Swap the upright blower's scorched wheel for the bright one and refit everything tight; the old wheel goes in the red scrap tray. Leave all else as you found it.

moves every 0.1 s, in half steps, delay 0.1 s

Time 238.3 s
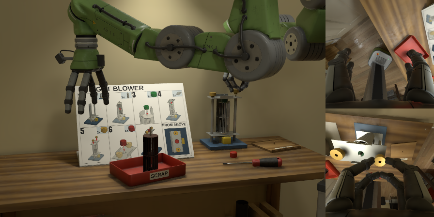C510 R573552654505599487593500537019t520483646i518518646m482505641r482495641e592493588 L448545518501600500529500596126t518574647i518426647m482426647r482574647e510505478

R500506498i498462479
R501506496i498462479
R501504496i498462479
R501498496t499526488i498462479
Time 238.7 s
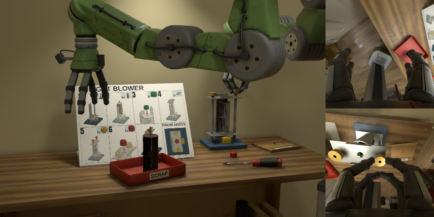C510 R573554654505599487593500537019t520483646i518519646m482505641r482495641e592494588 L448545518501600500529500596126t518574647i518426647m482426647r482574647e510505478

Ri498462479
Ri498462478
Ri498462478
Ri498462479
Ri498462479
Ri498462479
R497498495500528500500i498462478
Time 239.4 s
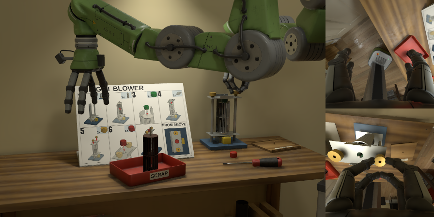C510 R573554654505599487593500537019t519483646i518519646m482505641r482495641e592494588 L448545518501600500529500596126t518574647i518426647m482426647r482574647e510505478

R491498494500574500500i498462478
R487498495500602500500t500526487i498462479
R486498497500610500500i498462479
R486498499500610500500i498462479
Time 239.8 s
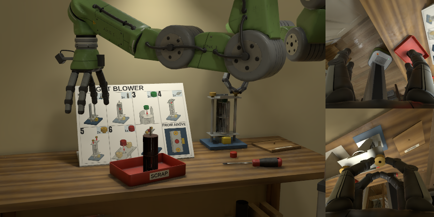C510 R571554654496599486596500470019t519483646i518518646m482505641r482495641e593500588 L448545518501600500529500596126t518574647i518426647m482426647r482574647e510505478

R487498504502610500500i498462479
R489498506502610500500i498462478
R491498506500610500500i498462478
R492498509500610500500i498462479
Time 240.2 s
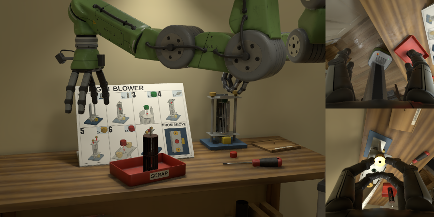C510 R568554657487599494542500409019t519483646i518518646m482505641r482495641e595509587 L448545518501600500529500596126t518574647i518426647m482426647r482574647e510505478

R496498509500610500500i498462479
R498498510500610500500i498462479
R500500510500610500500i498462479
R502498509502610500500i498462479
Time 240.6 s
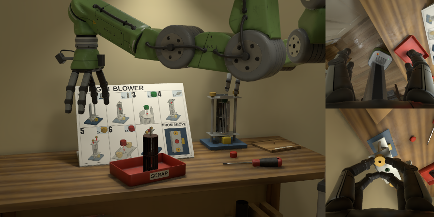C510 R568554660487599504471500404019t519483646i518518646m482505641r482495641e595516586 L448545518501600500529500596126t518574647i518426647m482426647r482574647e510505478

R507498507502610500500i498462479
R509500506500612500500i498463479
R509500504500612500500i498463479
R510498502500610500500i498463479
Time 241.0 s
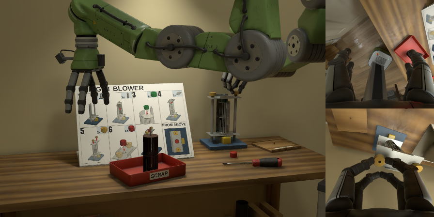C510 R571554662496599514405501468019t519483646i518518646m482505641r482495641e593521585 L448545518501600500529500596126t518574647i518426647m482426647r482574647e510505478

R513498498500610500500i498463479
R513500496500610500500i498463479
R511498494500610500500i498463479
R510498490500610500500i498463479
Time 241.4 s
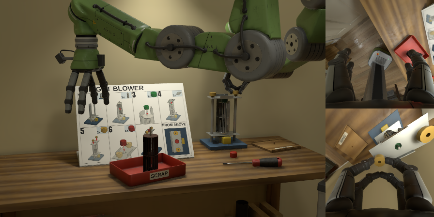C510 R574554662506599513408500539019t519483646i518518646m482505641r482495641e592522585 L448545518501600500529500596126t518574647i518426647m482426647r482574647e510505478

R509498487500612500500i498463479
R507498487500612500500i498463479
R503498484500610500500i498463479
R501498484500610498500i498463479
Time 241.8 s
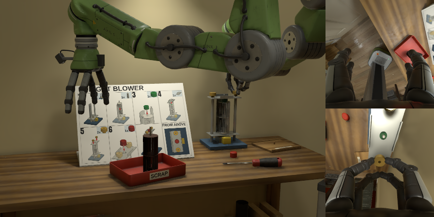C510 R576554659513599504468500595019t519483646i518518646m482505641r482495641e590520588 L448545518501600500529500596126t518574647i518426647m482426647r482574647e510505478

R499498484500610498500i498463479
R496496487500582500500i498463479
R497494493500538500500i498463479
Ri498463479
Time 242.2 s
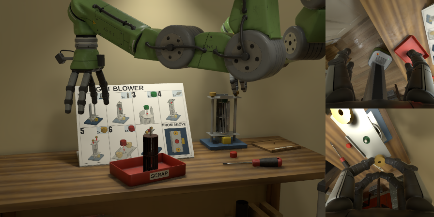C510 R576554656514599495534500594019t519483646i518518646m482505641r482495641e590513589 L448545518501600500529500596126t518574647i518426647m482426647r482574647e510505478

R501494496i498463479
Ri498463479
Ri498462479
Rt500526488i498464481m500480488r500521488
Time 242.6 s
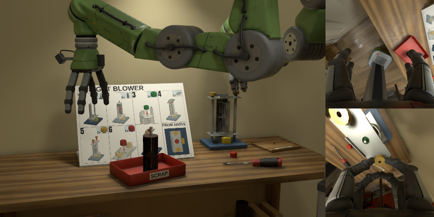C510 R576554656514599495535500594019t519483646i518518646m482505641r482495641e590513589 L448545518501600500529500596126t518574647i518426647m482426647r482574647e510505478

Rt500513495i499481493m500490495r500511495
Rt500499500i500499500m500499500r500501500
R498496498i500501500m500501500r500499500
Rt500499500m500501500r500499500
R502496500500470500500t500499499i500501499m500501499r500498499
R503498505500426500500t500497500i500502500m500502500r500497500
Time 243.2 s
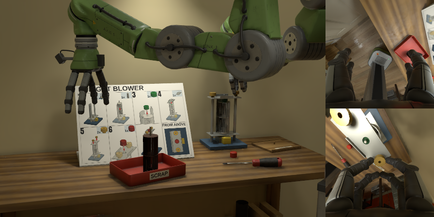C510 R576553656514599496526500596025t519480647i518521647m482507642r482492642e590513589 L448545518501600500529500596126t518574647i518426647m482426647r482574647e510505478

R500498508500398500500t500493499i500507499m500512502r500489502
R500496512500390500500t500495500i500506500m500515504r500487504
R498494512500390500500i500503500m500513503r500488503
R494494509500390500500m500508502r500492502
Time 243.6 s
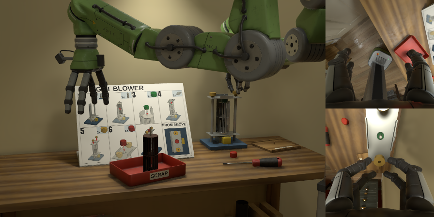C510 R576553660513599507449500586036t519474646i518526646m482520645r482480645e591515586 L448545518501600500529500596126t518574647i518426647m482426647r482574647e510505478

R491496506500388500500m500505501r500495501
R489498504500390500500i500499500m500503501r500497501
R487498502500390500500r500498501
R486498499500390500500
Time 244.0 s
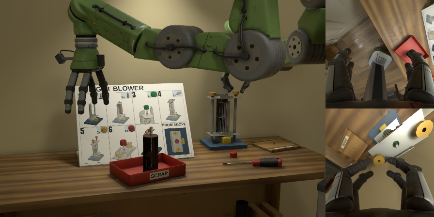C510 R574553662505599514404501529036t519474646i518526646m482525646r482476646e592516583 L448545518501600500529500596126t518574647i518426647m482426647r482574647e510505478

R487500495500390500500
R487498493500390500500
R489498492500390500500
R490500488500390500500
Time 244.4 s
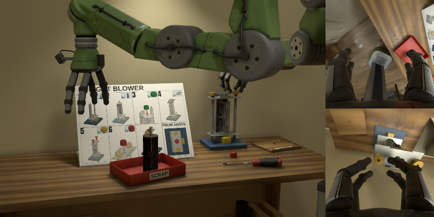C510 R570553662493599512415501448035t519474646i518525646m482525646r482475647e594514582 L448545518501600500529500596126t518574647i518426647m482426647r482574647e510505478

R492498486500388500500
R495496485500388500500
R497496483500390500500
R499498482500390500500
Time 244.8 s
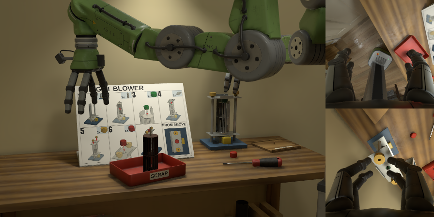C510 R568553659487599503482501402035t519474646i518525646m482525646r482475647e595510584 L448545518501600500529500596126t518574647i518426647m482426647r482574647e510505478

R503498482500388500500
R507498483500388500500
R509498485500390500500
R511496488500390500500e491470517
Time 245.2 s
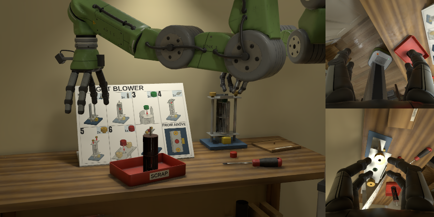C510 R568553655489599492562500422035t519474646i518525646m482525646r482475647e595502586 L448545518501600500529500596126t518574647i518426647m482426647r482574647e510505478

R512498490500388500500e489486514
R514502492500388500500e488494512
R515504495500390500500e488496508
R516502499500390500500e489496504
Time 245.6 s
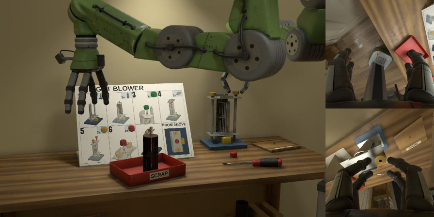C510 R571553654499599486600500494035t519474646i518525646m482525646r482475647e593498588 L448545518501600500529500596126t518574647i518426647m482426647r482574647e510505478

R512502500500418500500
R505500497500464500500
R501498496500492500500
hold
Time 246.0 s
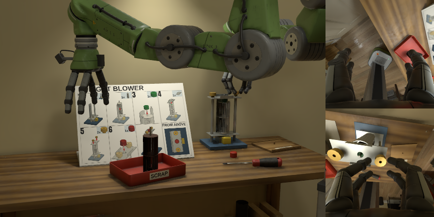C510 R573554654505599487592500540035t519474646i518525646m482525646r482475647e592497588 L448545518501600500529500596126t518574647i518426647m482426647r482574647e510505478

Rr500501500
Rt500506500i500494500m500494500r500506500
R503498496t500511500i500489500m500489500r500512500
Rt500511500i500489500m500488500r500512500
R503496496t500501500i500497499m500497499r500503499
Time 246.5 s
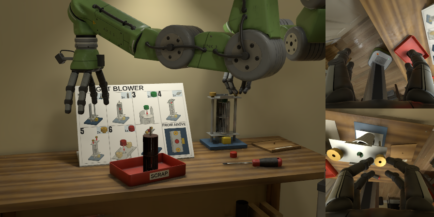C510 R573554654505599487592500540023t519481647i518521647m482516647r482484647e592497588 L448545518501600500529500596126t518574647i518426647m482426647r482574647e510505478

R497498495500530500500t500509495i500482492m500486493r500514493
R491498494500574500500t500520489i500469483m500475485r500525485
R487498493500602500500t500524488i500465481m500472483r500528483
R486496497502610500500t500525488i500463480m500477487r500523487
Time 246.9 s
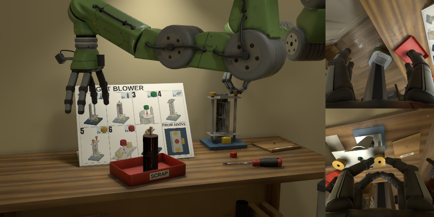C510 R572554654499599485600500494020t519482645i518518646m482505641r482495641e593500589 L448545518501600500529500596126t518574647i518426647m482426647r482574647e510505478

R488496500502610500500t500526487
R489496502500610500500
R489496504500610500500
R493496507500610500500
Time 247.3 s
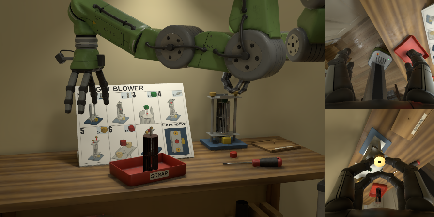C510 R569554656489599491563500422020t519483645i518518646m482505641r482495642e595509588 L448545518501600500529500596126t518574647i518426647m482426647r482574647e510505478

R494496509500610500500
R496496509500610500500
R500496510500610500500
R502496511500610500500
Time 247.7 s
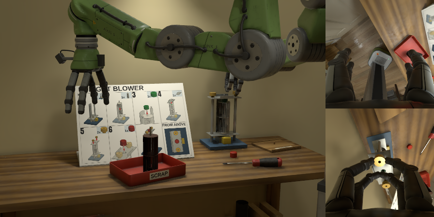C510 R568554659486599501495500400020t519483645i518518646m482505641r482495642e595516587 L448545518501600500529500596126t518574647i518426647m482426647r482574647e510505478

R504496509500612498500
R509496508500612498500
R511496506500610500500
R512496502502610500500
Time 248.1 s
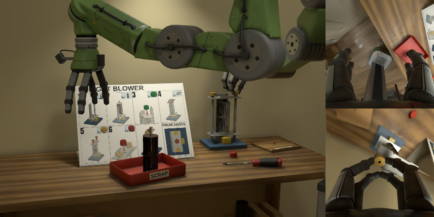C510 R570554662493599512416500446020t519483645i518518646m482505641r482495642e594522585 L448545518501600500529500596126t518574647i518426647m482426647r482574647e510505478

R512496500502610500500
R513498498500610500500
R513498494498610500500
R514496492500610500500
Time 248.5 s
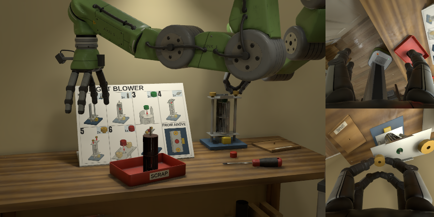C510 R574554662504599514403500526020t519483645i518518646m482505641r482495642e592523585 L448545518501600500529500596126t518574647i518426647m482426647r482574647e510505478

R512496490500612500500
R511496488500612500500
R509498485500610500500
R505498485500610500500
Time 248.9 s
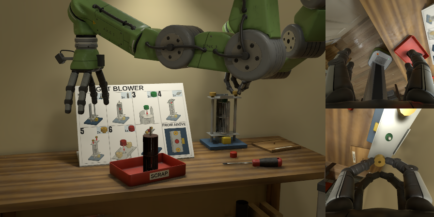C510 R576554660512599508446500584019t519483645i518518646m482505641r482495642e590522587 L448545518501600500529500596126t518574647i518426647m482426647r482574647e510505478

R503496484500610500500
R501496484500610500500
R499498485500582500500
R500496492500536500500
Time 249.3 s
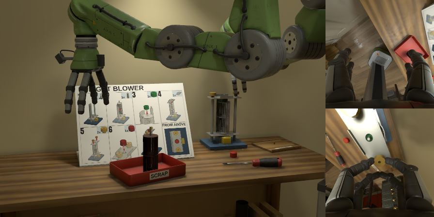C510 R576554656514599496524500597019t519483645i518518646m482505641r482495642e590515589 L448545518501600500529500596126t518574647i518426647m482426647r482574647e510505478

Rt500523490i500468484m500481490r500519489
Rt500517494i500476491m500490496r500511495
Rt500517493i500476490m500489494r500512494
Rt500512496i500483494m500495498r500505498
Rt500509497i500487496m500496499r500504499
Rt500503499i500496499m500499499r500501499e501490496
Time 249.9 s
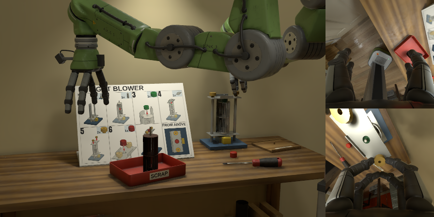C510 R576554656514599495531500595020t519482646i518519646m482506642r482495642e590513589 L448545518501600500529500596126t518574647i518426647m482426647r482574647e510505478

Rt500500499i500501500m500500499r500500499
Rt500499500m500501500r500499500e501490496
R500498498502490500500t500498500i500501500m500501500r500499500
R502498502500450500500t500498500i500502500m500502500r500498500
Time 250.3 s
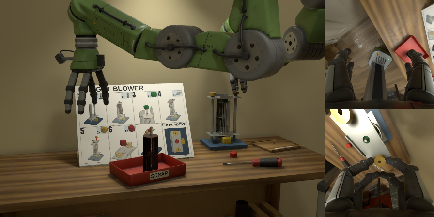C510 R576554656514599495531500595024t519480646i518521647m482507642r482493643e590512588 L448545518501600500529500596126t518574647i518426647m482426647r482574647e510505478

R502498509500410500500t500494500i500506500m500510501r500490501
R500496510500392500500i500506500m500514503r500486503
R496492509500390500500t500497500i500503500m500513503r500487503
R494492509500390500500m500509502r500491502
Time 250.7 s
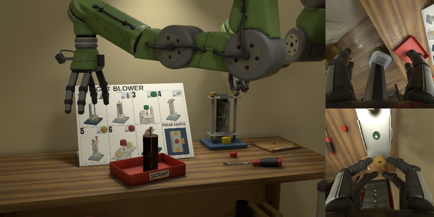C510 R576554658514599503475500597034t519475646i518525647m482516644r482485644e590514586 L448545518501600500529500596126t518574647i518426647m482426647r482574647e510505478

R492494509500390500500m500505501r500495501
R490496508500392500500i500499500m500503501r500497501
R489498504500392500500r500498501
R488498500500390500500
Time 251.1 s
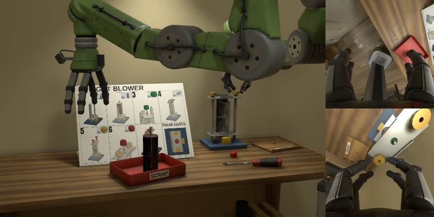C510 R574553662507599513411501546036t519474646i518526647m482524646r482476646e592514583 L448545518501600500529500596126t518574647i518426647m482426647r482574647e510505478

R486498497500390500500
R487498493500390500500
R489498492500390500500
R490498488500390500500
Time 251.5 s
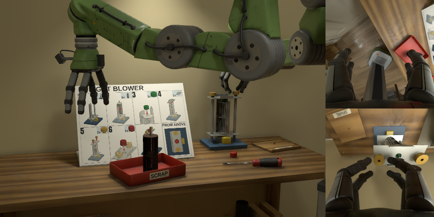C510 R571553662496599514406501465035t519474646i518526647m482525646r482475647e594514582 L448545518501600500529500596126t518574647i518426647m482426647r482574647e510505478

R490498486500390500500
R493498484500390500500
R497498485500390500500
R499498484500390500500
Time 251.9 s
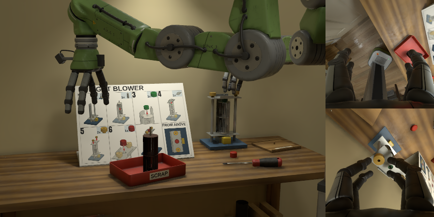C510 R568553660487599506464501407035t519474646i518525647m482525646r482475647e595509583 L448545518501600500529500596126t518574647i518426647m482426647r482574647e510505478

R503496484500390500500
R505496483500390500500
R507496483500390500500
R509498485500390500500e491474517
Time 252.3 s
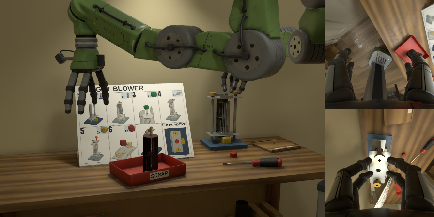C510 R568553656487599494545500411035t519474646i518525647m482525646r482475647e595502585 L448545518501600500529500596126t518574647i518426647m482426647r482574647e510505478

R512498488500390500500e489488516
R514502490500390500500e489492512
R515502495500390500500e488492510
R517504497500390500500e489498506
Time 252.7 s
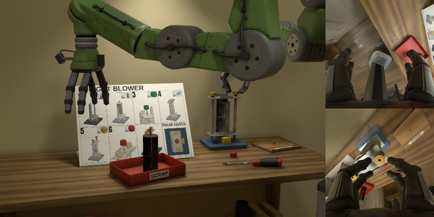C510 R571553654496599486596500473035t519474646i518525647m482525646r482475647e594498588 L448545518501600500529500596126t518574647i518426647m482426647r482574647e510505478

R515502499500400500500e489494502
R506500499500440500500
R502498498500480500500
hold
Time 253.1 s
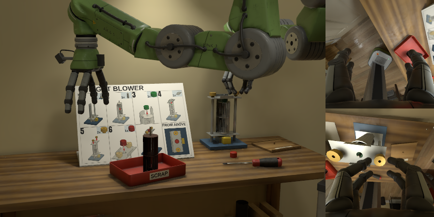C510 R574554654505599487592500539035t519474646i518525647m482525646r482475647e592496588 L448545518501600500529500596126t518574647i518426647m482426647r482574647e510505478

hold
Rt500503500i500496500m500497500r500504500
R500498498t500508500i500491500m500491500r500509500
Rt500511500i500487500m500488500r500512500
R499498496502508500500t500503500i500498499m500498500r500502499
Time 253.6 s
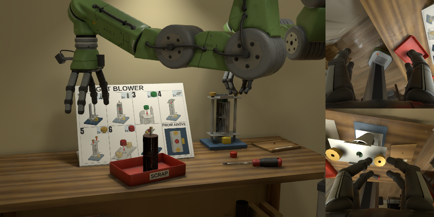C510 R574554654505599486592500540028t519478646i518522647m482522647r482478647e592496588 L448545518501600500529500596126t518574647i518426647m482426647r482574647e510505478

R493498495500548500500t500506497i500488495m500491496r500510496
R489498494500588500500t500516492i500473487m500479489r500522489
R487498495500606500500t500524487i500462478m500468481r500532481
R486498499500610500500t500523488i500463479m500477486r500524485
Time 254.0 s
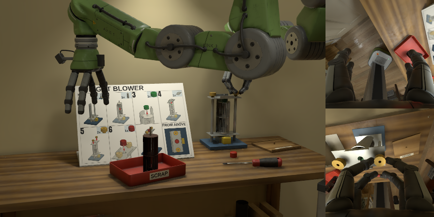C510 R572554654501599486600500507021t518482646i518519646m482509642r482492643e593499589 L448545518501600500529500596126t518574647i518426647m482426647r482574647e510505478

R487498502500610500500t500525488i500461479m500477487r500523487
R489496504502610500500
R491496506502610500500
R492496509500610500500
